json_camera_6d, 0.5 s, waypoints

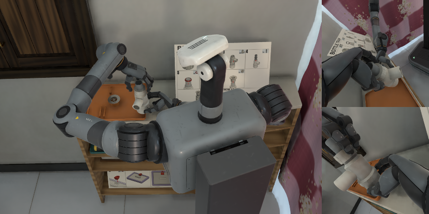R -68 -9 1690, -93 33 18, -14 -75 65, 50, tips 16 13 124, 27 80 125, 6 79 125, -14 42 57. L -93 -81 1604, 7 66 75, -100 6 5, 60, tips 17 -9 124, 27 -85 125, 6 -85 124, -13 -40 66. Base. Camera 1325, -6 -65 -75
{"right": {"position": [-0.068, -0.009, 1.690], "rotation": [-0.354, -0.575, -0.738, -0.139, -0.748, 0.649], "gripper": 0.050, "thumb": [0.016, 0.013, 0.124], "index": [0.027, 0.080, 0.125], "middle": [0.006, 0.079, 0.125], "ring": [-0.014, 0.042, 0.057]}, "left": {"position": [-0.093, -0.081, 1.604], "rotation": [0.014, 0.751, -0.660, -0.997, 0.059, 0.046], "gripper": 0.060, "thumb": [0.017, -0.009, 0.124], "index": [0.027, -0.085, 0.125], "middle": [0.006, -0.085, 0.124], "ring": [-0.013, -0.040, 0.066]}, "base": [0.000, 0.000, 0.000]}

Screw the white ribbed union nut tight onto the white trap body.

{"right": {"position": [-0.067, -0.009, 1.689], "rotation": [-0.352, -0.576, -0.738, -0.139, -0.747, 0.650], "gripper": 0.036, "thumb": [0.020, 0.050, 0.114], "index": [0.028, 0.062, 0.122], "middle": [0.004, 0.061, 0.120], "ring": [-0.013, 0.042, 0.057]}, "left": {"position": [-0.090, -0.080, 1.603], "rotation": [0.868, 0.328, -0.373, -0.491, 0.682, -0.542], "gripper": 0.059, "thumb": [0.017, -0.008, 0.124], "index": [0.027, -0.084, 0.125], "middle": [0.006, -0.085, 0.124], "ring": [-0.013, -0.040, 0.066]}, "base": [0.000, 0.000, 0.000]}
